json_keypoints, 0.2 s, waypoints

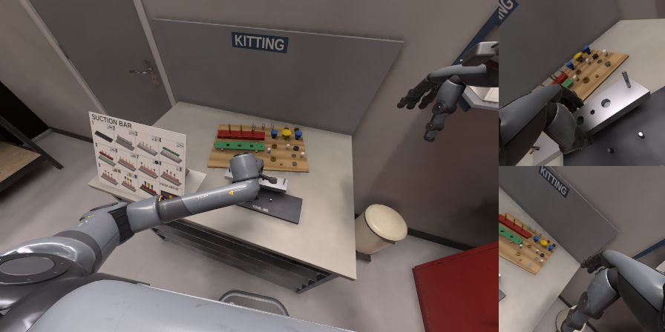R 522 -295 1265, 0 0 -100, 100 0 0, 96, tips 17 -13 122, 29 106 123, 6 107 125, -18 107 121. L 545 60 918, 0 0 -100, -100 7 0, 43, tips 16 -19 123, 26 -78 125, 6 -79 124, -13 -42 56. Base. Head 10 50. Camera 127 13 1499, 63 11 -77, 17 -98 0
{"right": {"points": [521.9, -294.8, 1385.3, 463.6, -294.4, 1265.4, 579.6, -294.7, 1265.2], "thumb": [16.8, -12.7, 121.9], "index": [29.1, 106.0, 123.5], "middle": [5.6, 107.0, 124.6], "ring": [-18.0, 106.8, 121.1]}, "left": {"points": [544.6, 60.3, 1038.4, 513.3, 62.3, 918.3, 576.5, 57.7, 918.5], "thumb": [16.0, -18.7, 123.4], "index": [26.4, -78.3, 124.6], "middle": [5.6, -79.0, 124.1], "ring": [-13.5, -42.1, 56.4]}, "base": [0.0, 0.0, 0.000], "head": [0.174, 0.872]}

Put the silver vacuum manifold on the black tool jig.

{"right": {"points": [521.0, -294.7, 1385.9, 463.0, -294.4, 1265.9, 579.0, -294.6, 1265.9]}, "left": {"points": [510.7, 33.9, 1036.2, 485.7, 36.5, 916.4, 534.2, 30.4, 916.1], "thumb": [22.0, -59.7, 108.4], "index": [24.5, -55.7, 119.5], "middle": [5.6, -56.9, 117.1], "ring": [-13.5, -43.1, 56.4]}}
